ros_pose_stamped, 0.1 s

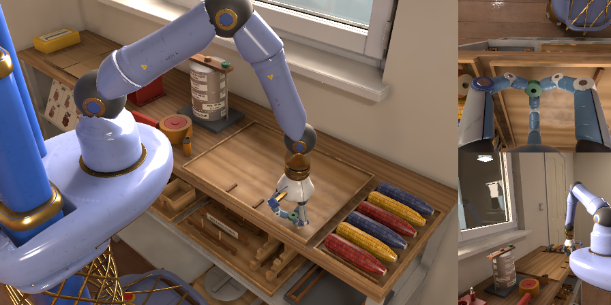R 334 -349 765, 0 0 -100, 50 87 0, 22, tips 0 -20 132, 16 9 132, -16 9 132. Base. Camera -382 -800 1591, 59 55 -59, 68 -74 -2
pose: {position: {x: 0.3340, y: -0.3488, z: 0.7646}, orientation: {x: -0.256, y: -0.967, z: 0.000, w: 0.001}}
gripper: {position: 0.0217}
thumb: {thumb_x: 0.0000, thumb_y: -0.0204, thumb_z: 0.1319}
index: {index_x: 0.0156, index_y: 0.0088, index_z: 0.1319}
middle: {middle_x: -0.0159, middle_y: 0.0088, middle_z: 0.1317}
base: {forward: 0.0000, left: 0.0000, turn_left: 0.000}

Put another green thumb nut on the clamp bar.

pose: {position: {x: 0.3411, y: -0.3307, z: 0.7961}, orientation: {x: -0.242, y: -0.970, z: -0.001, w: 0.001}}
gripper: {position: 0.0067}
thumb: {thumb_x: 0.0000, thumb_y: -0.0149, thumb_z: 0.1288}
index: {index_x: 0.0070, index_y: 0.0043, index_z: 0.1266}
middle: {middle_x: -0.0073, middle_y: 0.0043, middle_z: 0.1264}
